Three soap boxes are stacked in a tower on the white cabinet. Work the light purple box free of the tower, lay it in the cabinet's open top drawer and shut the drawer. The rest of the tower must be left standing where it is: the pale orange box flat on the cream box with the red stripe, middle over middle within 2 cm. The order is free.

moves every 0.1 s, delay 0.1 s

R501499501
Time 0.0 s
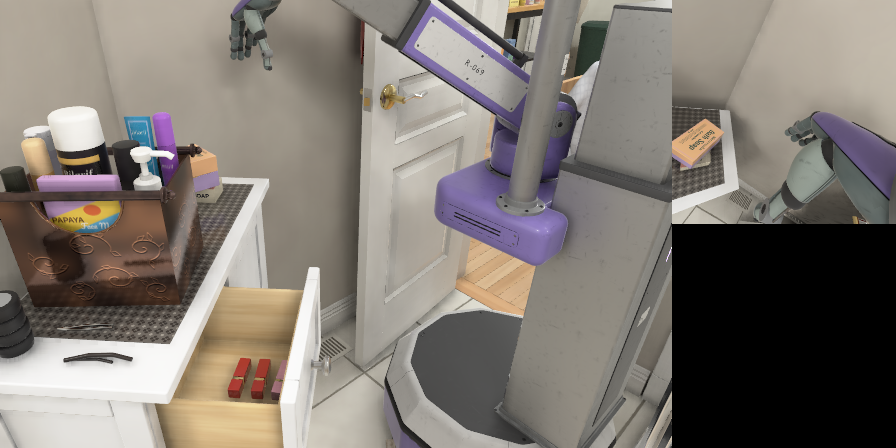C529 R462541496500600500435500576093t515490622i521603619m504605623r487605619l472601598e504504481

R499500500500498500500t500504500i500497501m500496500r500496500l500498501
R497502498500495500500t500505500i500496501m500495500r500495500l500497502
R494506496500490500500i500496501m500495500
R492509495500486500500t500504500m500496500r500497500
R490510494500483500500t500502500r500498500l500498501
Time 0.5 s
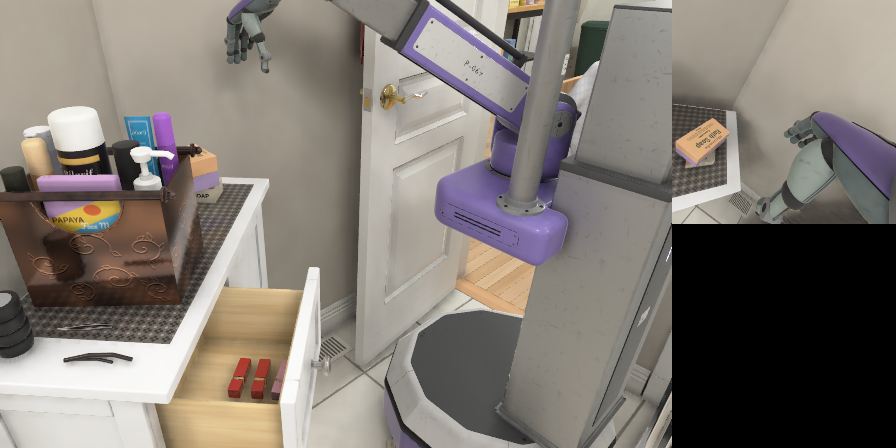C529 R460543494500600500428500569089t515495622i521599620m504600623r487600620l472599600e504505482

R489511494499482500500
R488512493499481500500i500499501
R488512493500480500500t500501500i500498501m500499500r500499500l500499501
R488512492500480500500i500499501m500499500r500500499l501500500
R488512493499481500500m500501500r500500499
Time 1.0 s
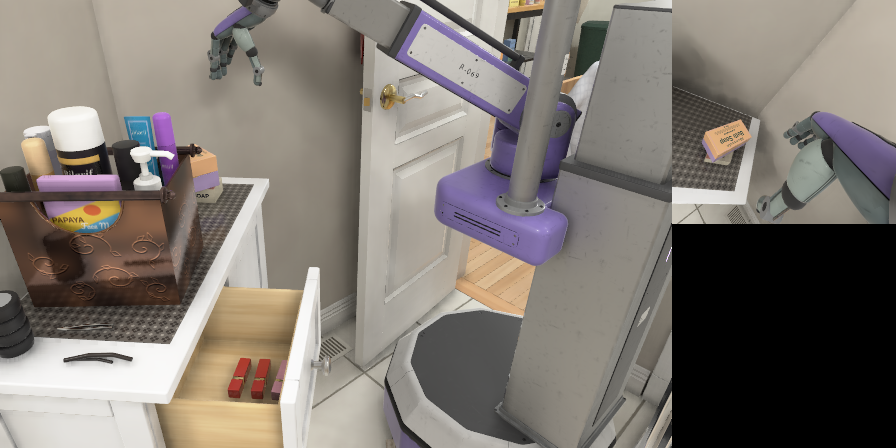C529 R454549491501600501409501542086t515497622i521598621m504598623r488598620l472597601e503510485

R487512493499481500500m500501500r500501500
R487511493499481500500
R488512492500480500500l499500500
R488512493500480500500
R488511492499481500500
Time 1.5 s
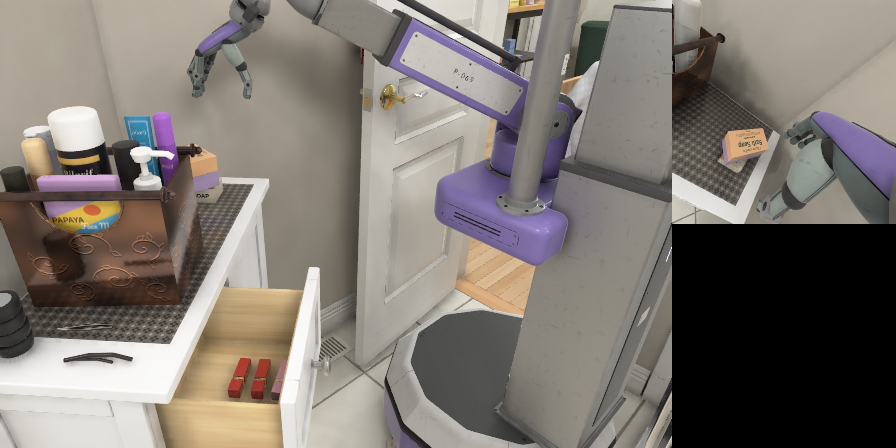C529 R447555487502600501400502509085t515497622i521598621m504598623r488599619l472597601e498515490

R488512493499481500500
R488512493499481500500
R488512493500480500500
R488512492500481500500
R488513492499481500500
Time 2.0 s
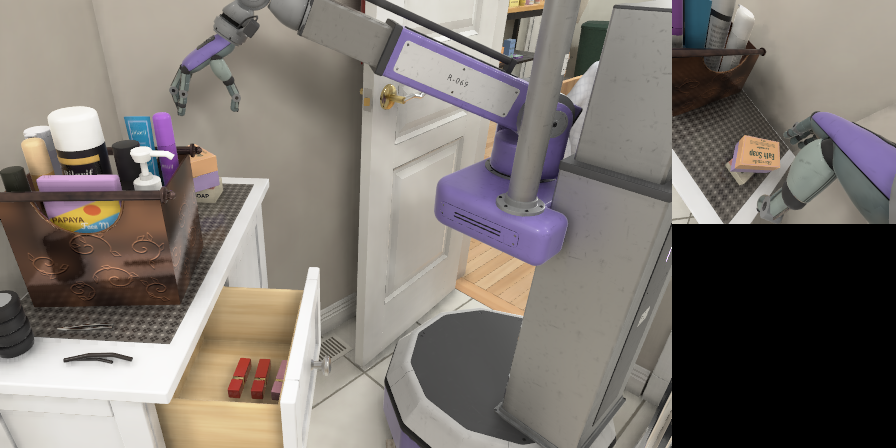C529 R441562483503600502403503475085t515497622i521598621m504598623r488599619l471597601e490520494

R488514493499481500500
R488513493499480500500
R489513493500482499500
R489513493500483499500
R491512495499487500500
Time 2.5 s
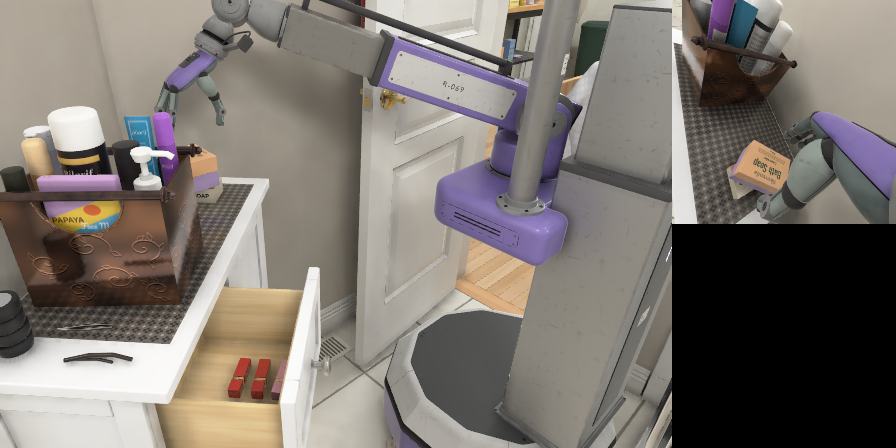C529 R434569478503600502417504445085t515497622i521598621m504598623r488599619l471597601e479525497

R495511497499491500500
R498507499500495500500
R500502500500498500500
hold
R501499500
hold
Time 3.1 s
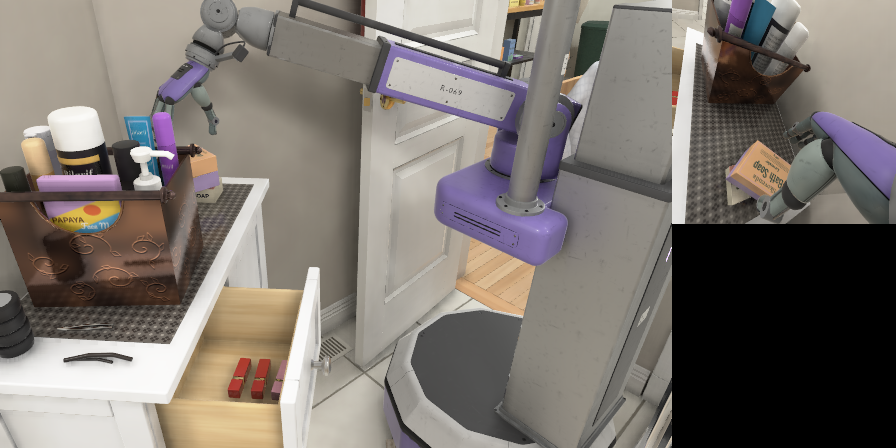C529 R432573477503600502424504435085t515497622i521598621m504598623r488599619l471597601e474529498

hold
hold
hold
R502498501
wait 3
R500506500t500502500i500498501m500498500r500498500l501498501
R500514500t500505500i500495501m500495500r500495500l501496502
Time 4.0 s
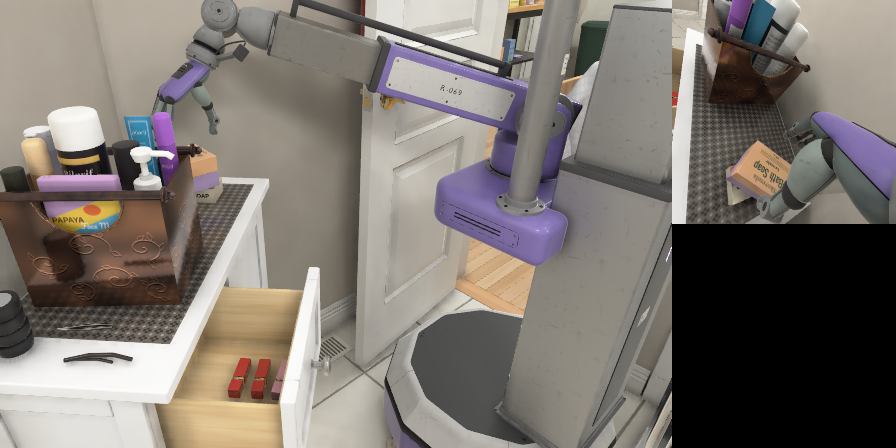C529 R432573477503600502424504435085t515497622i521598621m504598623r488599619l471597601e474529498

R500522500r500495500
R500524500t500505500m500495500r500495500l500496502
R500521500500499501500t500504500i500497501m500495500r500495500l500496502
R500515500i500495501m500495500r500495500l500496502
R501507500t500503500i500492501m500495500r500495500l500496501
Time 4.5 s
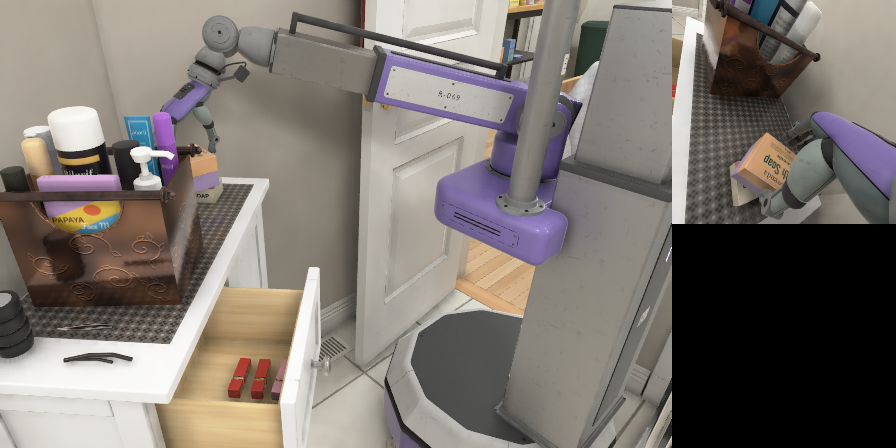C529 R432583477503600502424504435073t515504622i521592622m504592623r488592619l472591604e474537498

R501502500t500503500i500493501m500495500r500495500l500496501
Rt500503500i500494500m500495500r500495500l500497501
Rt500503500m500495500r500495500l500501500
Rt500498500m500495500r500495500l500501500
Ri500497500m500495500r500495500l500497501
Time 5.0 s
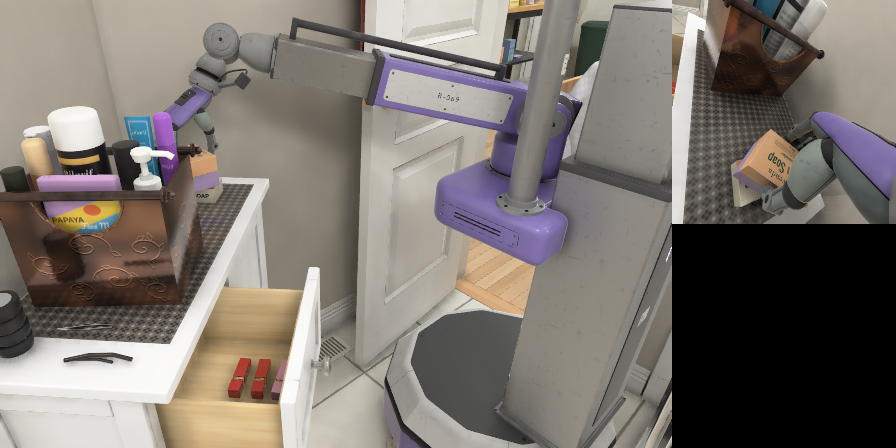C529 R432585477502600502424503435061t515507622i521582623m504584623r488584619l472586605e474539498

Ri500494500m500495500r500495500
Rm500495500r500495500l500496501
R501499501i500495500m500495500r500495500l500495501
Ri500501500m500495500r500495500
Rt500505500i500499500m500500499r500495500l500495501
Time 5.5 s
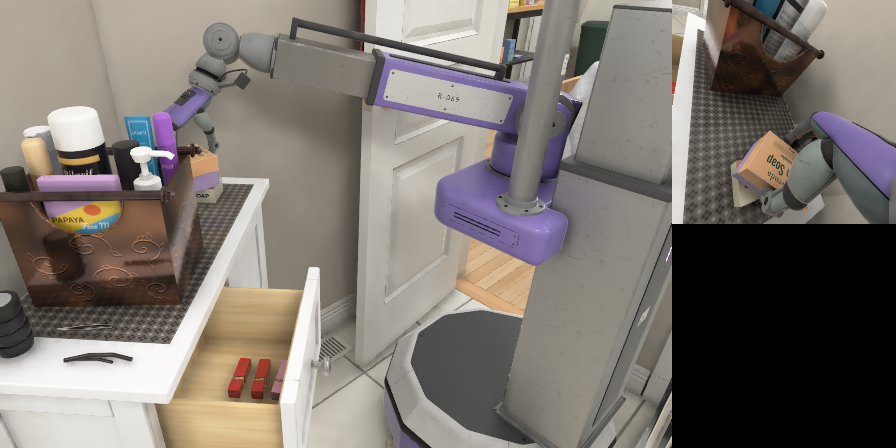C529 R432585477502600502424503435058t515504622i521577623m504577623r488577620l472582606e474539498

Rt499510500i500497500m500500499r500499500l500494501
Rt500515499i500493499m500498499r500498500
R501496499t499513499m500496500
R502491498t499511498i500492499m500495499l501498500
R506487491t497510498i500491499m500494499r500496499
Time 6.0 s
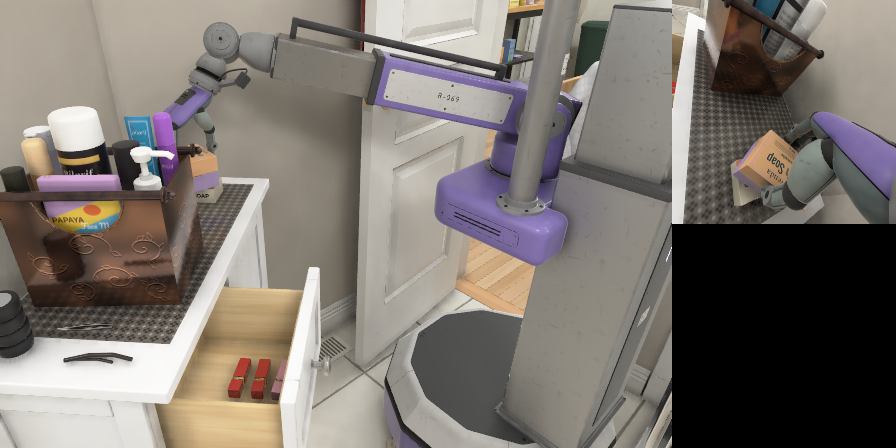C529 R432585477502600502424503435055t517508623i521579623m504578623r487577620l472576607e474539498

R512488480501500500500
R518491467t496510498
R524493456
R524500454500501500500
R521510458
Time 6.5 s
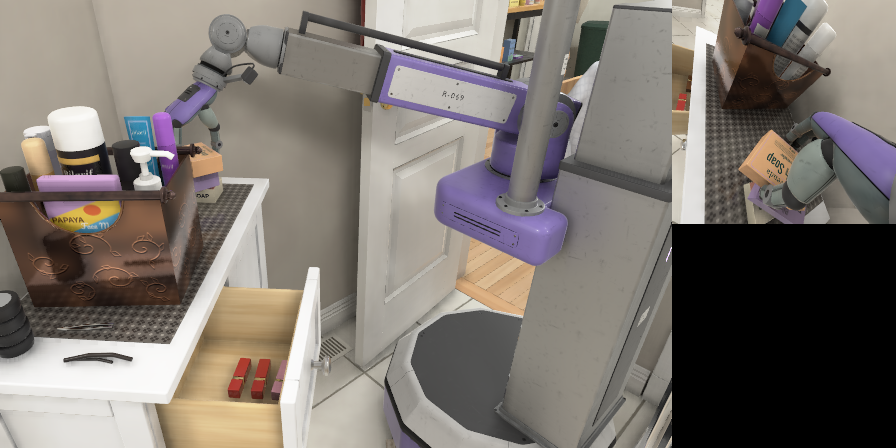C529 R438580465502600503424504435055t517508623i521578623m504578623r487577620l472575607e480535487

R512523469
R504535482499499500500
R498539493t495510498r501497500l500499500
R498533499
R499523502499500500500
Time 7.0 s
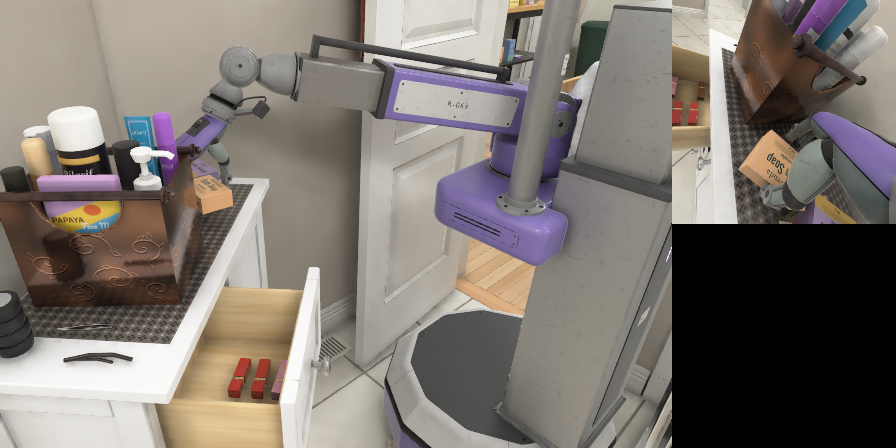C529 R443593451503600503424504435055t517508623i521578623m504578623r487577620l472575607e485546476

R500515502
R501508501
hold
hold
hold
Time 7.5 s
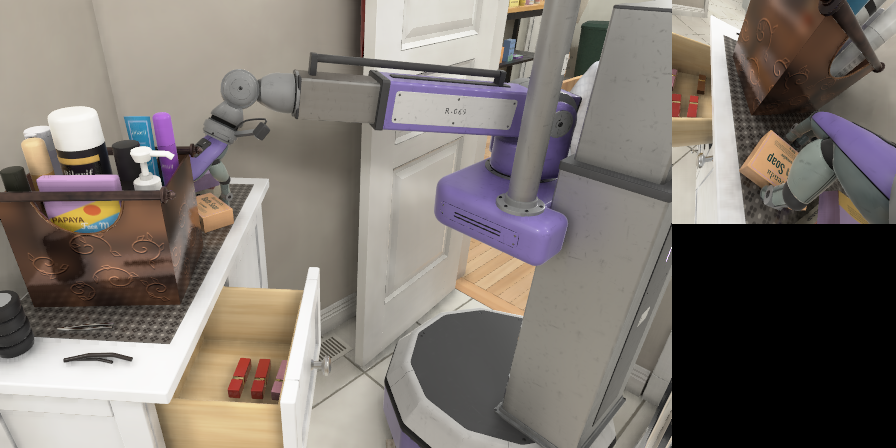C529 R443601451503600502424504435055t515508623i521578623m504578623r488577620l472576607e485553476

R501501500t497507499i500494500m500496500r500497499
Rt499503500i500498500m500499500r500499500l500499500
Rt500499500i500501500m500501500r500501500l500501500
R500500501
R501499501t500499500i500501500m500501500r500501500
Ri500501500m500501500r500501500l500501500
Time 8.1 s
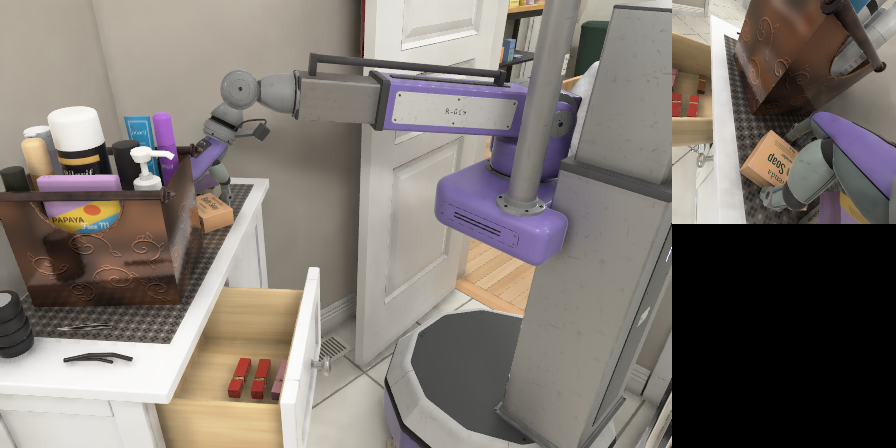C529 R443601451503600502424504435058t515506624i521579623m504579623r487578620l472577607e485553476

Rt500497499i500503500m500503500r500503500l500503500
Rt500496499i500507500m500507500r500508500l500507499
Rt500496499i500509500m500510500r500512500l501510498
Rt500495499i500511499m500511500r500513500l501511497
Rt500494499i500510498m500511499r500511500l500512496
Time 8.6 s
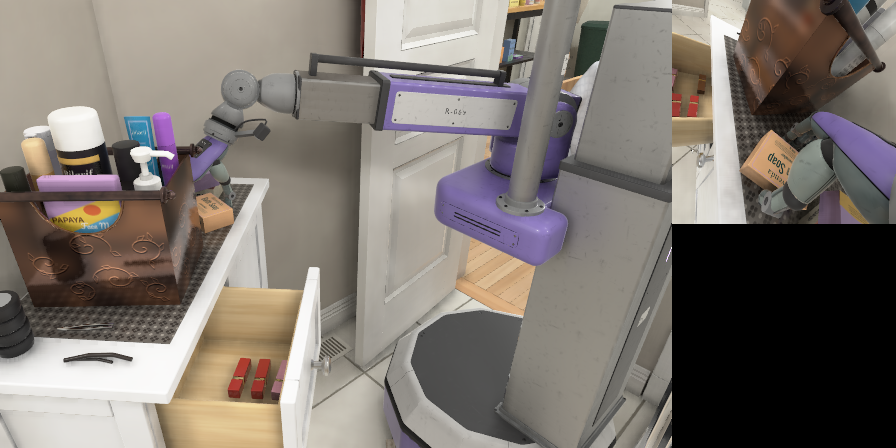C529 R443601451503600502424504435069t515502623i521587623m504586623r487586620l472584606e485553476

Ri500508499m500508500r500508499l499510496
R500498500t500498500
hold
R501495501r500501500
R501489501
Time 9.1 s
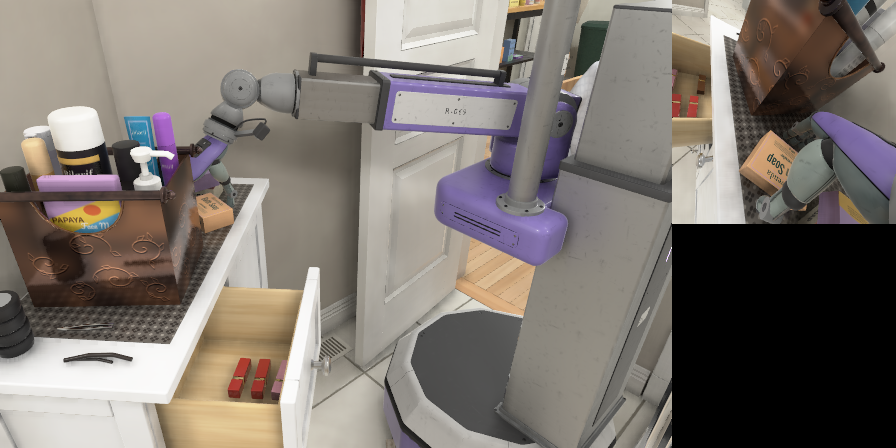C529 R443601451503600502424504435086t515496622i521598621m504598623r487598619l472597601e485553476

R500483502
R499479504
R497476511501500499500
R494475521501501498500
R489474531502501498500
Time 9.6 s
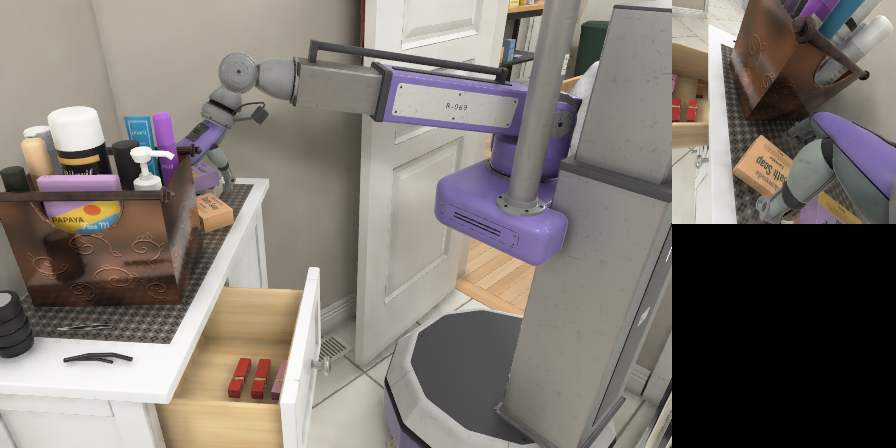C529 R442593453503600503424504435086t515497622i521598621m504598623r487599619l472597601e484546478

R486475538502501498500
R484478540
R484485537501500499500
R486491530501500499500
R490497521
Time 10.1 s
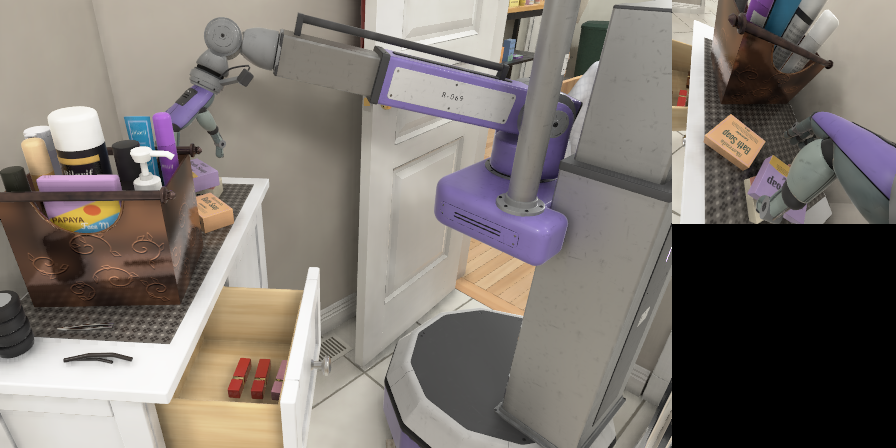C529 R435582470506600505424508436086t515497622i521598621m504598623r487599619l472597601e476536491

R495499512
R498500506
hold
hold
hold
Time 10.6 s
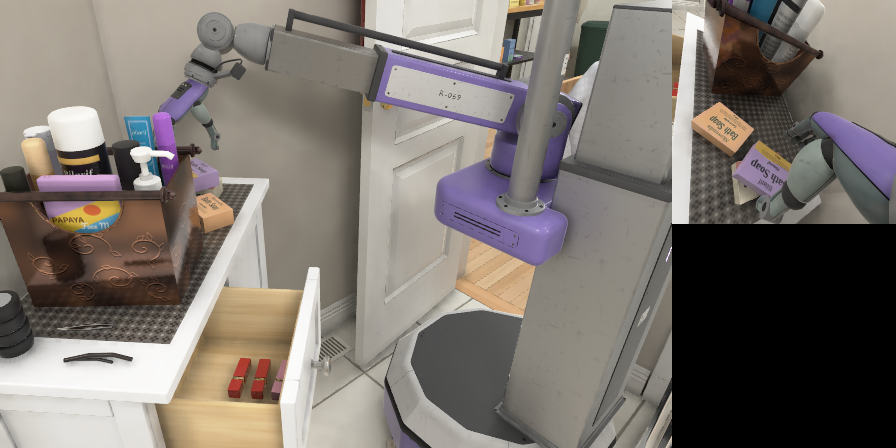C529 R432582477507600505424509436086t515497622i521598621m504598623r487599619l472597601e472535496

R502506499t500503500i500497501m500498500r500496500l500498501
R502513499t500505500i500495501m500496500r500494500l500496502
R502521499t500505500
R501523500t500505500i500496501m500496500r500494500l500496502
R501520500t500504500i500497501m500496500r500494500l500496502
R501513500t500504500i500494501m500496500r500494500l500496502
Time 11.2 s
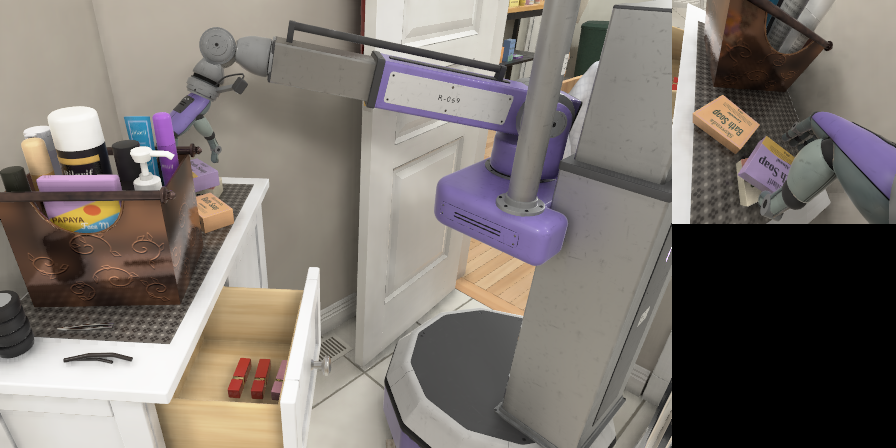C529 R432589476507600506424509436076t515502622i521592622m504594623r487593619l472593603e473542495

R502507500t499504500i500496501m500496500r500494500l500496501
Ri500495500m500496500r500494500l500496501
R501499500t500503500i500495500m500495500r500494500
Rt500503500m500495500r500495500l500501500
Rt501500500i500495500m500495500r500495500
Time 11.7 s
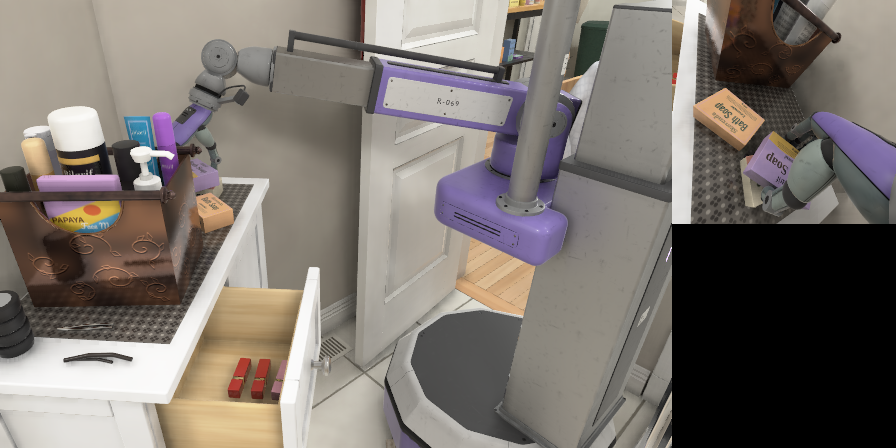C529 R432593476507600506424509436064t515507622i521585623m504587623r487583619l472587605e473545495

Rt500498500i500495500m500495500r500495500l501500500
Ri500495500m500495500r500500501l500497501
Ri500495500m500494500r500501500
Ri500499500m500494500
Rm500494500l500496501
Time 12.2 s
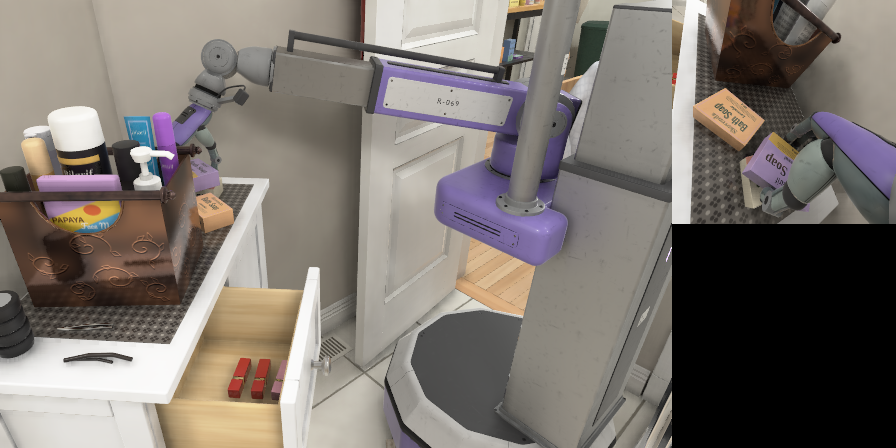C529 R432593476507600506424509436059t515505622i521579623m504579623r487580620l472586605e473545495

Rt500505500i500498500m500499499r500499500l500494501
Rt500510500i500495500m500499499l501491502
Rt500515499i500493500m500497499r500498500l500493501
R501495500500499500500t500512499m500495499r500498500
R502489499i499491500m500494499
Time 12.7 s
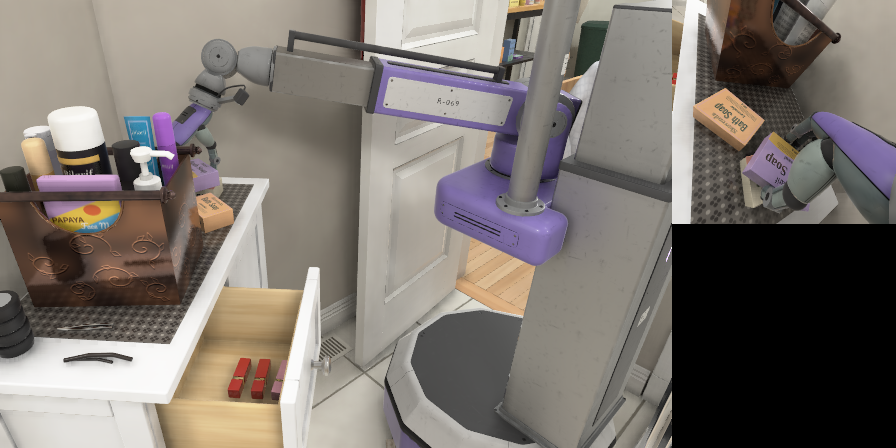C529 R432593476507600506424509436056t516508623i521579623m504579623r487579619l472577607e473545495

R509484494500498501500i499490499
R520482487500495501500t498510498r500498500l501498500
R532485480499492501500
R542489475499490502500
R548495471499488502500
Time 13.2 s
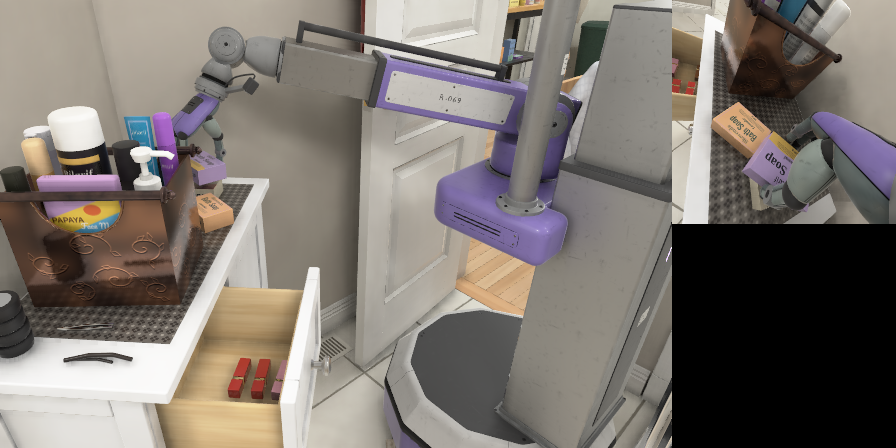C529 R439587471505600506428508431055t516509623i521579623m503579623r487578620l473576607e479540492

R550499469499488502500
R547502466499488502500
R545504462500487501500t497510498m501494499
R540505458500486501500
R535506455500486500500
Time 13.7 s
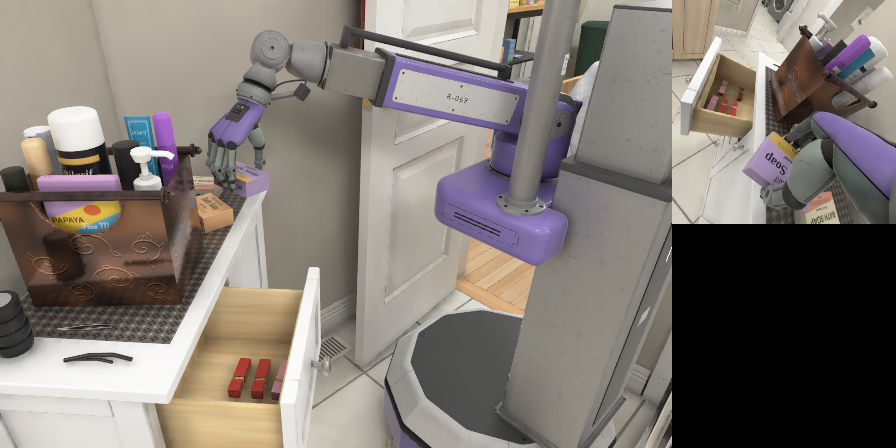C529 R463587455500600506444504417055t516509623i521579623m503579623r487578620l473576607e500541482

R529507450500486500500
R522507447500486499500t496510498
R514508445500486499500
R507509443500487498500
R501510442500487498500
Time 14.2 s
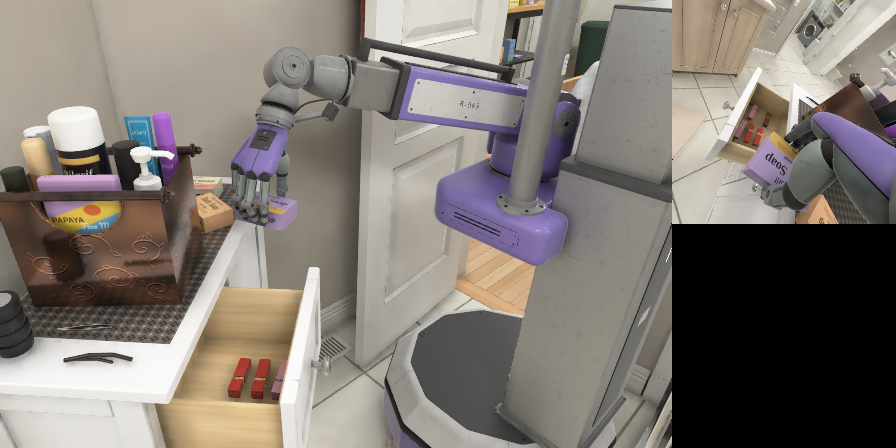C529 R476591430498600506465505406055t516508623i521579623m504579623r487579620l473576607e506544463

R497509443501488498500
R495510446501488498500
R495510450501489498500
R497509460500491499500
R499508472499494499500
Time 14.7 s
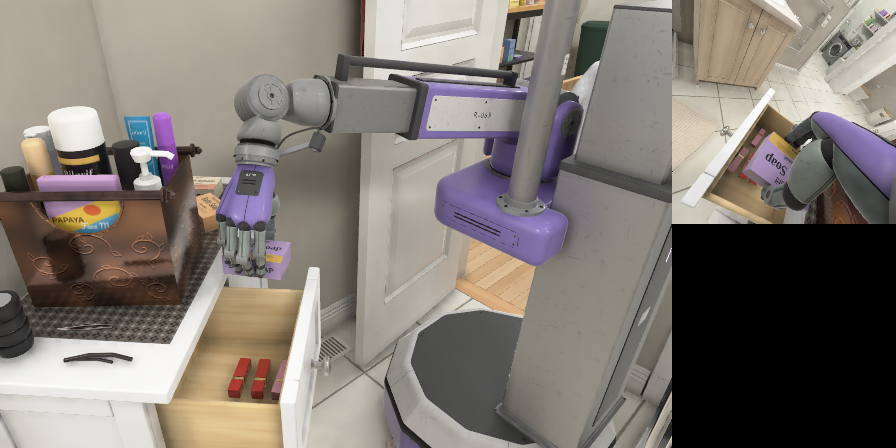C529 R475596402500600509486509401055t515508623i521579623m504579623r487579620l473576607e497548438

R500506486499497500500
R500503494
hold
Rt496510498i501492500l500499501
hold
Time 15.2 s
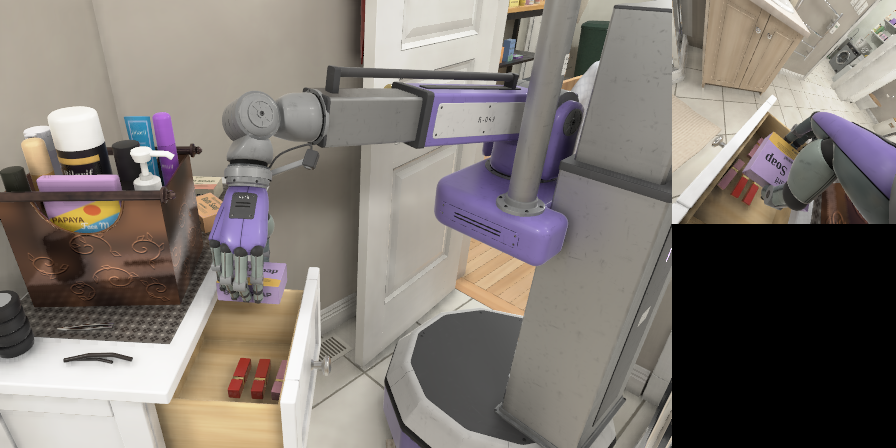C529 R475599393500600509492509401055t515508623i521579623m504579623r487579620l473576607e495550431

hold
Rl500499500
R499499502
hold
hold
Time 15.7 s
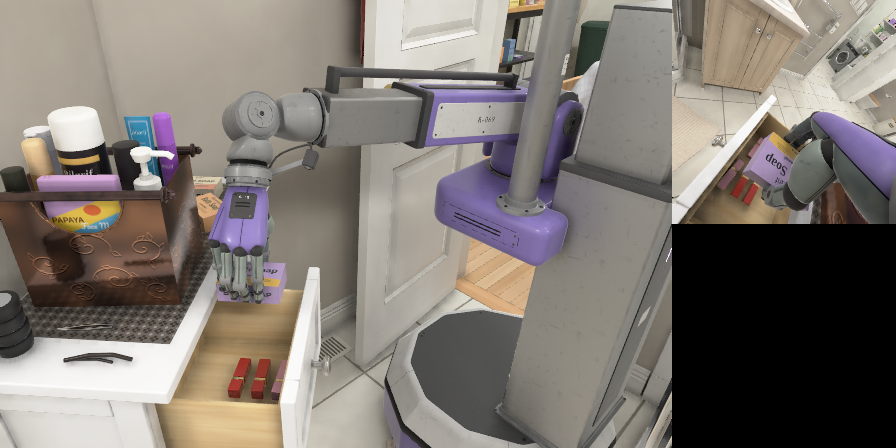C529 R475599394500600509492509401055t515508623i522579623m504579623r487579620l472577607e495550431

hold
R501508500500498500500t498510498l500498500
R501520500500497500500
R500535500500497500500l500499500
R500544501l500498500
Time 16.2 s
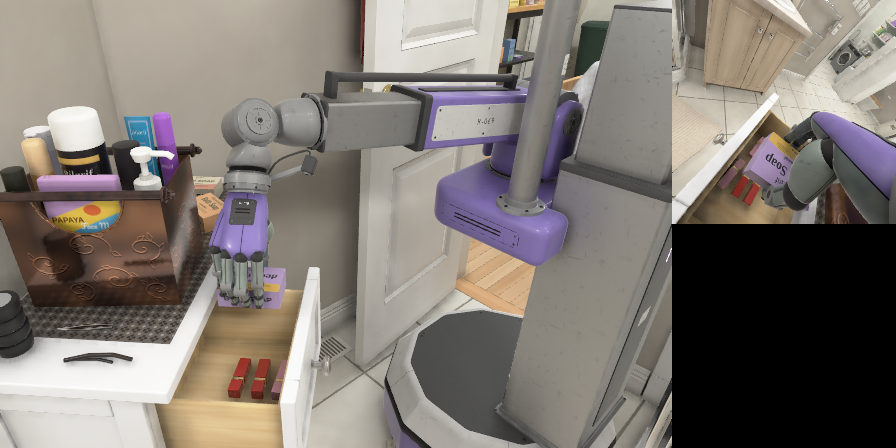C529 R475603394500600509494509401055t515508623i522579623m504579623r487579620l472577607e494553431

R500550501
R501551501500500500500
R501551501
R501548501
R500538501
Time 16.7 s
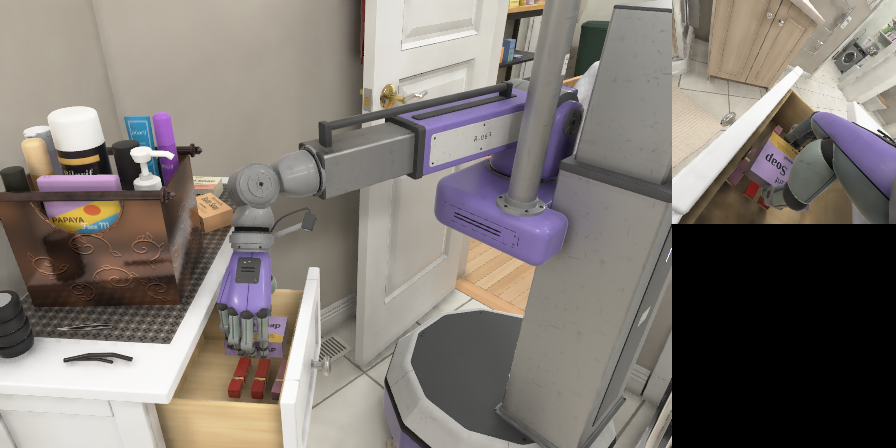C529 R475628394501600509495509400055t515508623i522579623m504579623r487579620l472577607e493574431

R500526501t499510498
R501517501
R501511500
hold
hold
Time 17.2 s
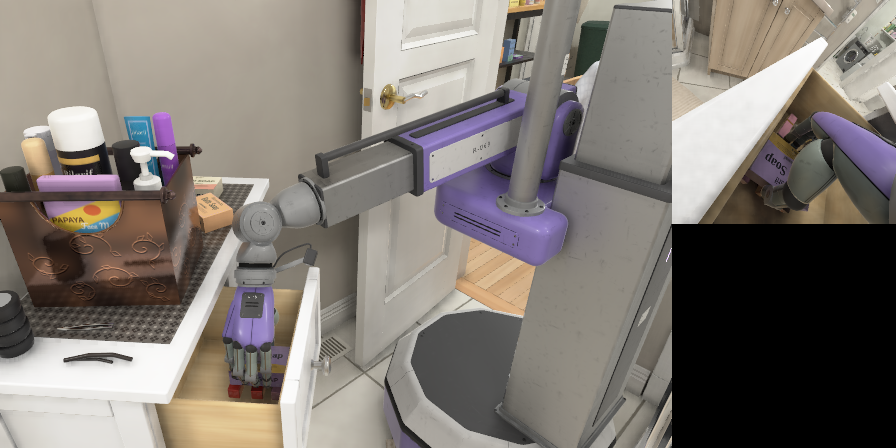C529 R475642394501600509495509400055t515508623i522579623m504579623r487579620l472577607e493586430

R500499501
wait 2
R500500501t499505499i500496499m500497499r500499500
Rt499500500i500499500m500499500r500501500l500501500
Rt500499500i500501500m500501500
R501499500r500501500l500501500
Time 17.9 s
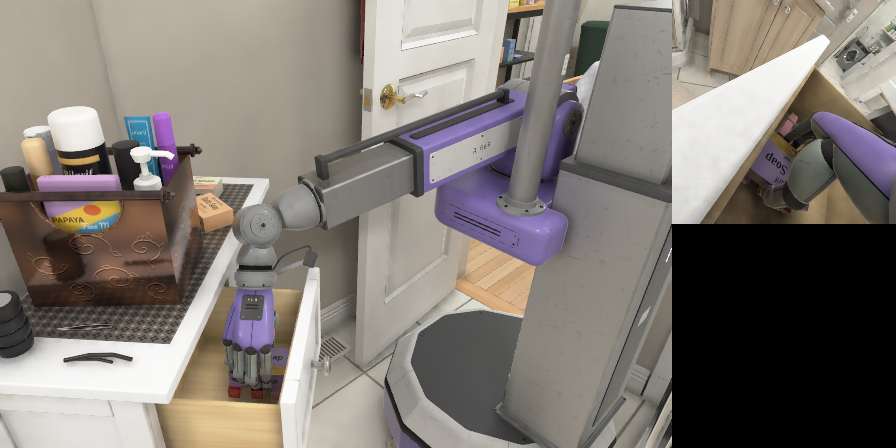C529 R475643394500600509495509401057t516508623i522580623m504580623r487580620l472577607e493587430

Rt500499500i500501500m500501500r500501500l500501500
Rt500499500i500501500m500501500r500502500l500502500
R500499501t500495499i500505500m500505500r500505500l500505499
Rt500494499i500509500m500510500r500510500l500508498
Ri500511499m500511500r500512500l500508498
Rt499500500i499503500m500503500r500504500l500508498
Rt499502499i499502499m500502499r500502500l500506498
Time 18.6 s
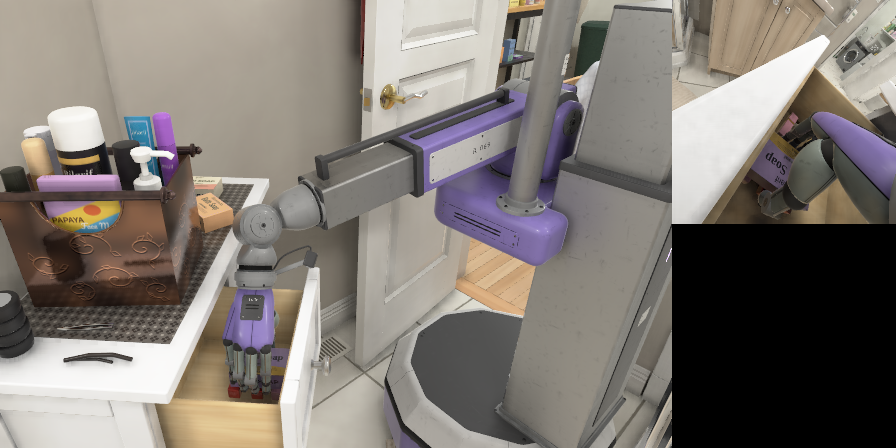C529 R475643394500600509495509401073t516501622i522590623m504590623r487590620l473586605e493587430

R500498501t500499499i500504499m500504499r500504500l499507497
R500492501t500495499i500508498m500508499r500508500l499507497
R501484501t500495500i500506499m500506500
R501473500
R500461500
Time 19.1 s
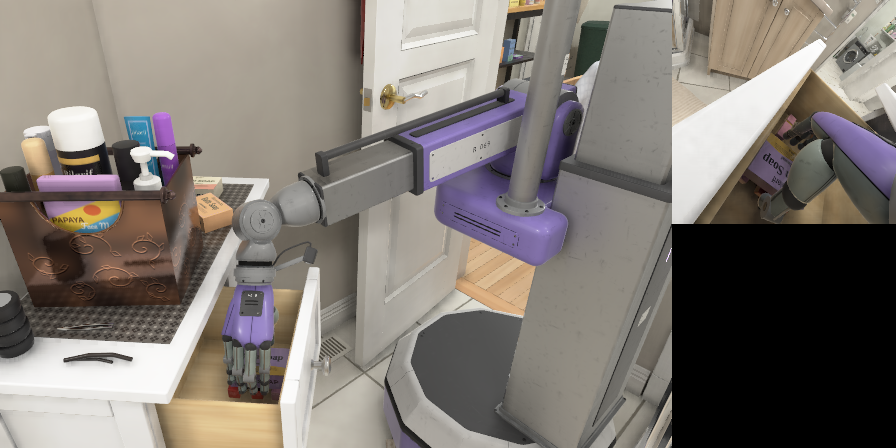C529 R475640394500600509495509400084t515498622i521597621m504597622r487598620l472596601e493584431

R500455501
R500456501
R501464502
R502473505500501500500
R504478514499504500500
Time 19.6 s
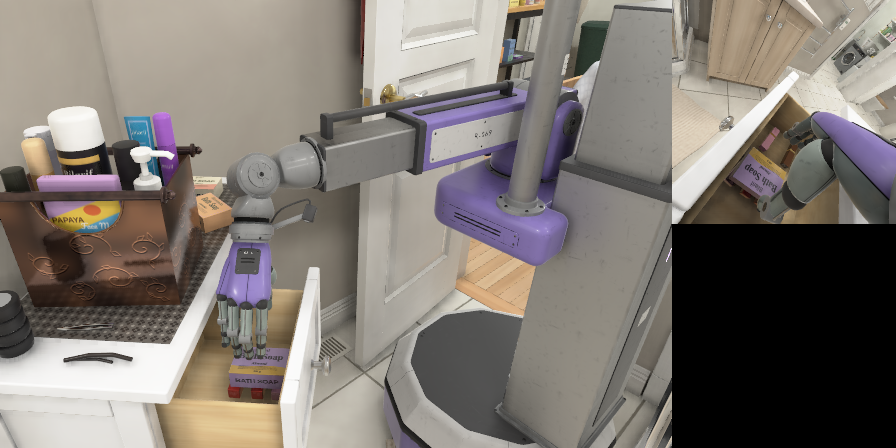C529 R475620394500600509495509400085t515497622i521597621m504598623r487599620l472597601e494568431

R508478525499507501500
R509478537498510502500
R507477546498512502500
R503478551498514501500
R500478553498515501500
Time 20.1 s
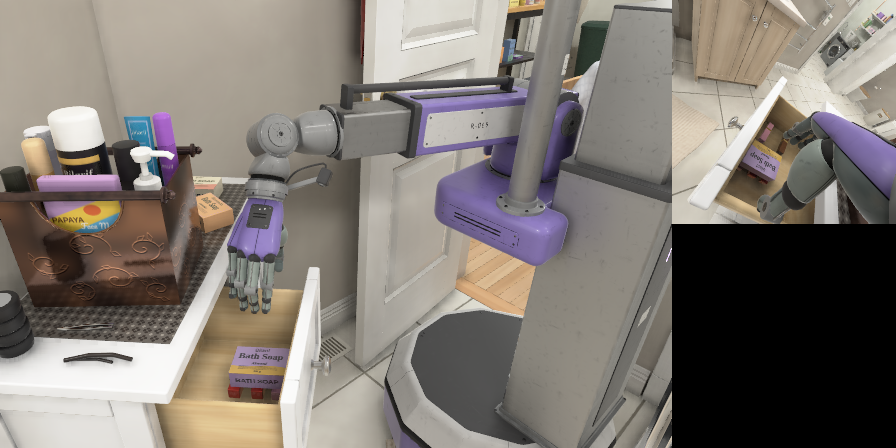C529 R478609408499600506482506402085t515497622i521597621m504598623r487599620l472597601e502559445

R497479553498515501500
R494479553498515501500
R491479553498516501500
R488479551498517501500
R481480548499517501500
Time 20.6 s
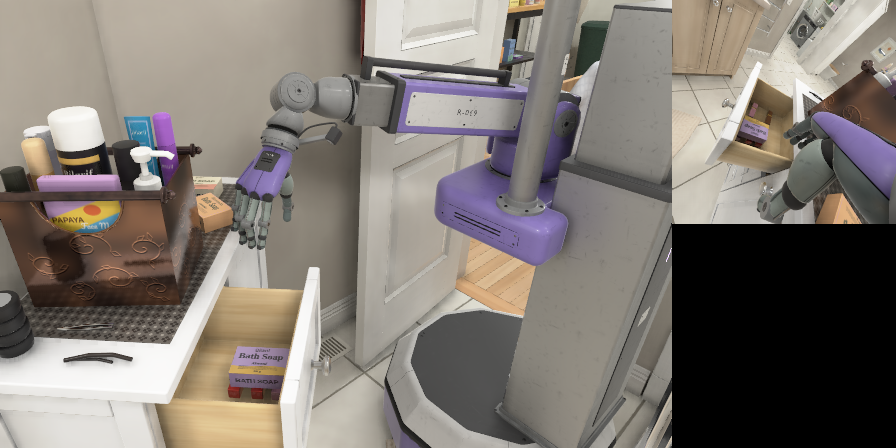C529 R476599434498600502457501410085t515497622i521597621m504598623r487599620l472597601e509552468

R472480543499517500500
R461483532500517499500
R452487520501516498500
R449492508502514498500
R451495500502512498500
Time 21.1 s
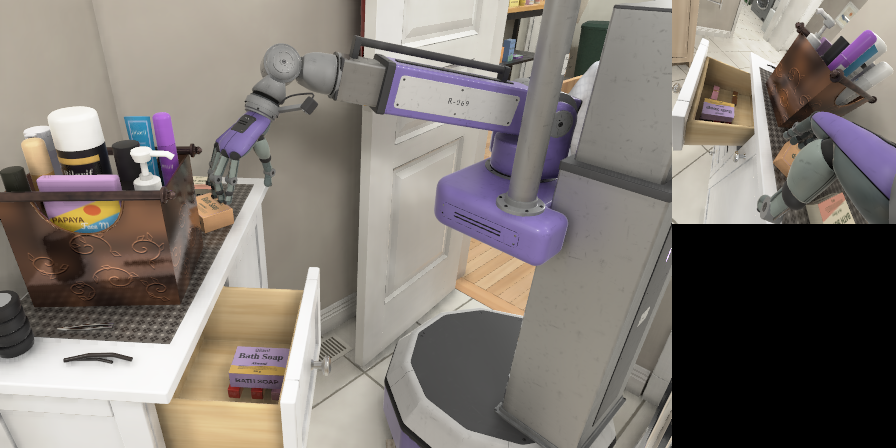C529 R460590452500600500432500427085t515497622i521597621m504598623r487599620l472597601e501545480

R461499496502509499500
R474501496501506500500
R486501497
R494500499500502500500
hold
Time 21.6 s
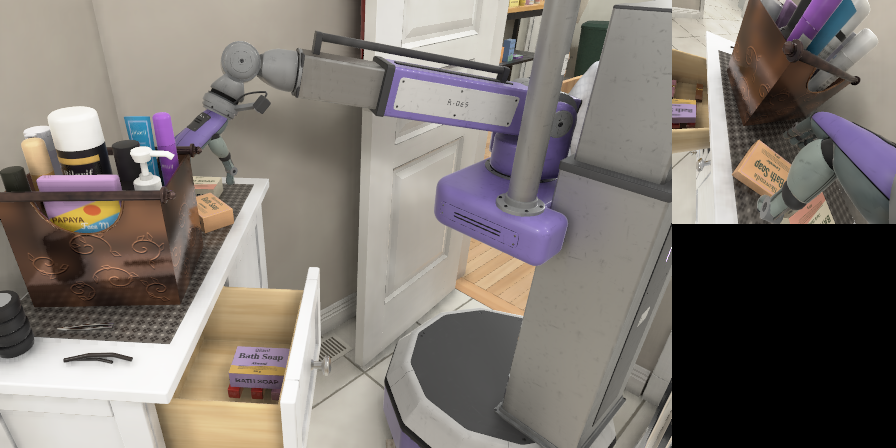C529 R443589452503600502423504437085t515497622i521597621m504598623r487599620l472597601e485543476

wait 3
R501499500
hold
R501499500
hold
hold
R501506500t500502500i500498500m500498500r500499500l500498501
R501514500t500505500i500495501m500495500r500496500l500496502
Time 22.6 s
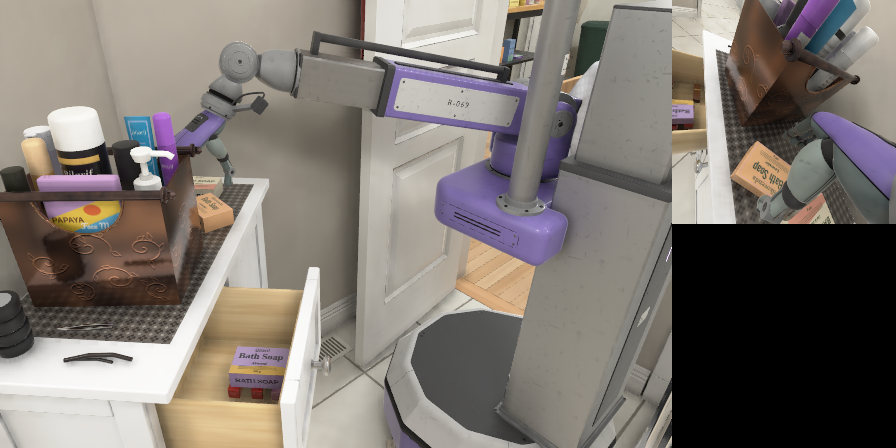C529 R443590451503600502422504438085t515497622i521597621m504598623r487599620l472597601e485543476

R501522500500499501500t500505500i500497501m500495500
R501524501t500505500m500495500r500497500l500496502
R501520501t500504500i500497501m500495500r500497500l501496502
R501515501t500504500m500495500r500497500l501496502
Rt500503500i500495501m500495500r500497500l500496501
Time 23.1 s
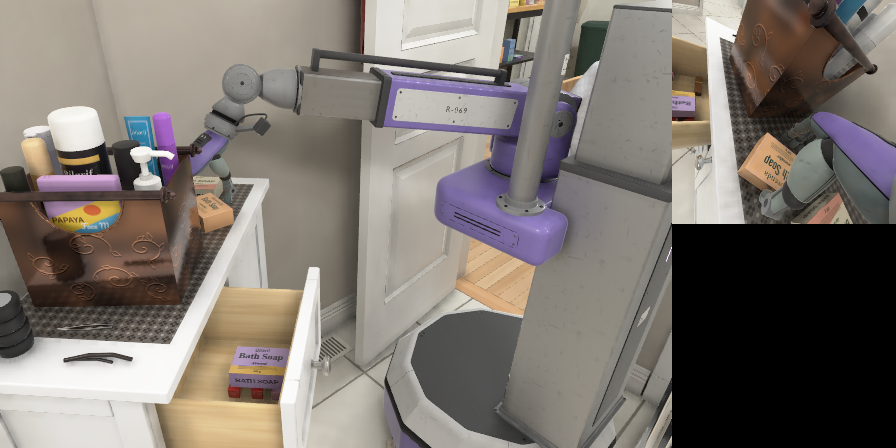C529 R443600451502600502423503437073t515504622i521593622m504591623r487594620l472591603e486552476

R501502501t500503500i500495501m500495500r500497500l500496501
Rt500503500i500495500m500495500r500497500l500497501
Ri500495500m500495500r500497500l500501500
Rt500498500i500496500m500495500r500497500l500501500
Ri500494500m500495500r500497500l500497501
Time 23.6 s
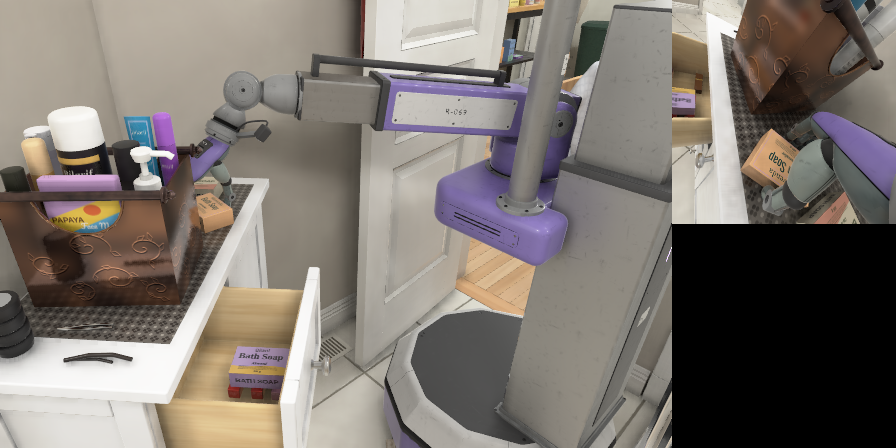C529 R443602451502600502422503437061t515508622i521585623m504583623r487589620l472586605e486553476

Ri500494500m500495500r500497500
Ri500495500m500501500r500496500l500496501
Ri500495500l500495501
Ri500495500r500496500
Rt500504500i500498500m500497500r500494500l500495501
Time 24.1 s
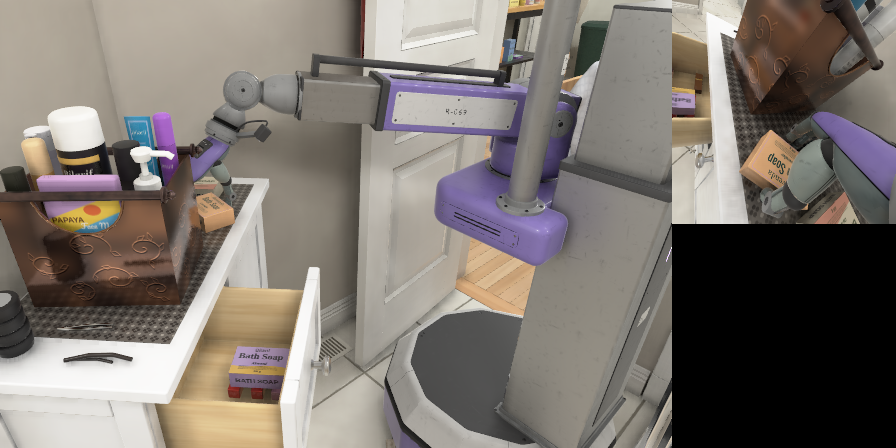C529 R443602451502600502422503437059t515505622i521578623m504581623r487584620l473582606e486553476

Rt500510500i500497500m500495500r500491500l500495501
Rt500514499i500495499m500495499r500492500
R500494500t500511499i500493499m500496499
R499487499r500497499l500499500
R497478501i500491500
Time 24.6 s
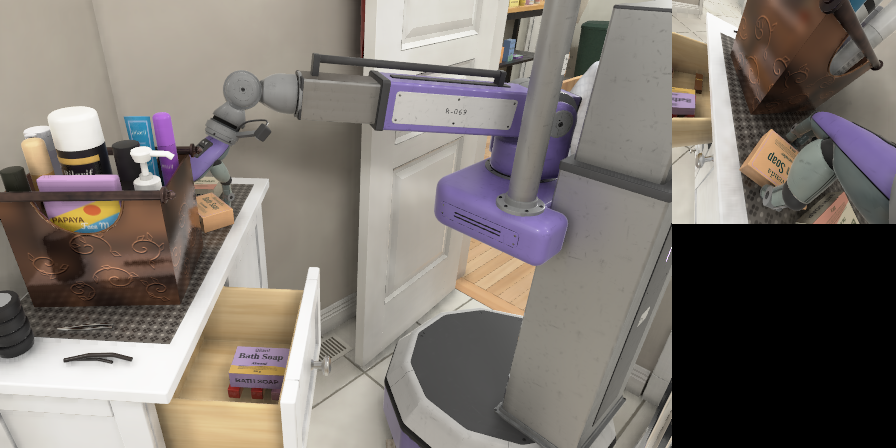C529 R443601451502600502422503437055t517509623i521579623m504579623r487578620l472577607e486553476

R492470505501499500500t497509498
R487470516
R484479533
R483490546500499500500
R484498551499498500500t496509498r501498500l501499500
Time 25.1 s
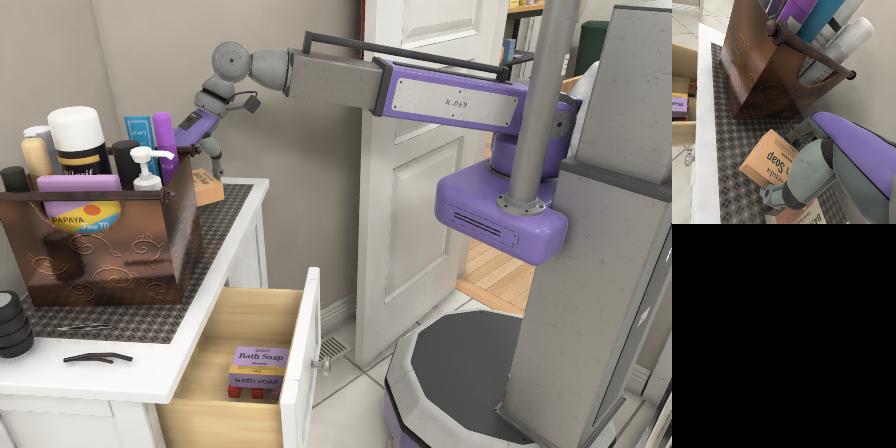C529 R438589458502600503423504436055t517509623i521579623m504579623r487578619l472577607e480543481

R487503545
R491506533
R495508519
R498509508
R500507503500500500500
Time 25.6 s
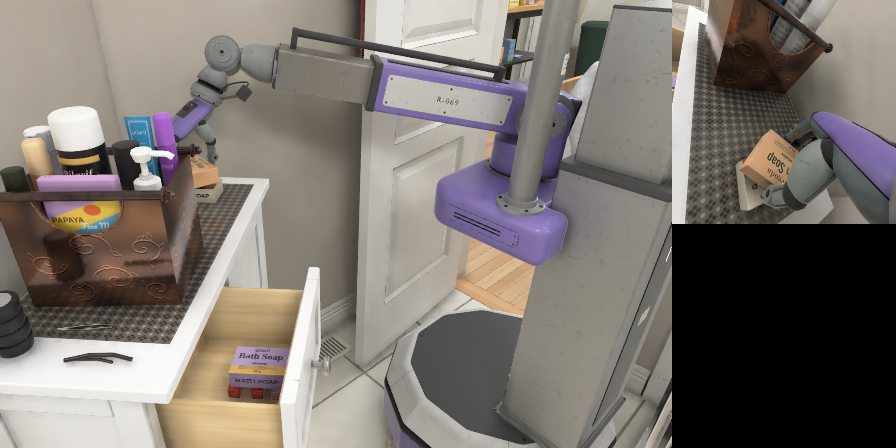C529 R432591476502600502424503435055t516509623i521579623m504579623r488579620l473577607e474544497

R501503500
hold
hold
hold
R501500501t498504499i500495500m500498500r500499500
R501501501t501500500i500499500m500499500r500499500l500499500
